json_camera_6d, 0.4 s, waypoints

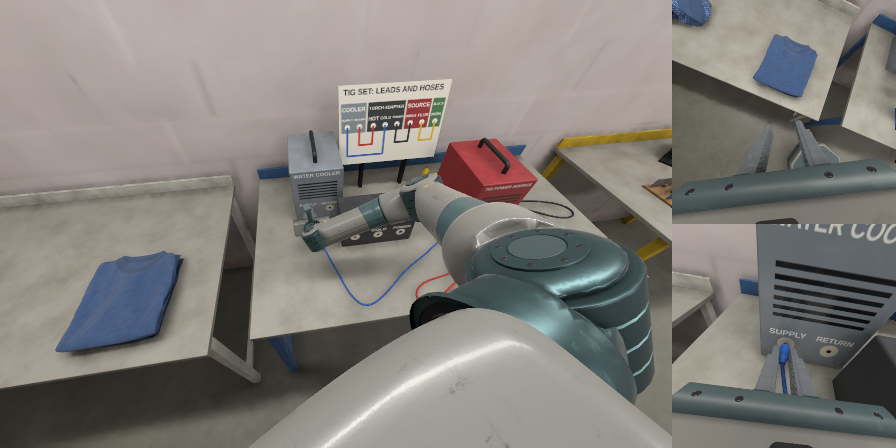R -109 -38 1014, -18 -31 93, 98 -15 14, 17. L -590 263 335, -9 30 95, 77 -58 26, 42. Base. Head -37 50. Camera 1647, 0 -64 -77
{"right": {"position": [-0.109, -0.038, 1.014], "rotation": [-0.099, -0.938, -0.333, 0.979, -0.153, 0.138], "gripper": 0.017}, "left": {"position": [-0.590, 0.263, 0.335], "rotation": [-0.630, -0.755, 0.182, 0.772, -0.583, 0.255], "gripper": 0.042}, "base": [0.000, 0.000, 0.000], "head": [-0.647, 0.873]}

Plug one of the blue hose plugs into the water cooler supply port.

{"right": {"position": [-0.112, -0.055, 1.025], "rotation": [-0.097, -0.934, -0.343, 0.979, -0.152, 0.137], "gripper": 0.000}, "left": {"position": [-0.590, 0.263, 0.335], "rotation": [-0.630, -0.755, 0.182, 0.772, -0.582, 0.256], "gripper": 0.042}, "base": [0.000, 0.000, 0.000], "head": [-0.646, 0.873]}
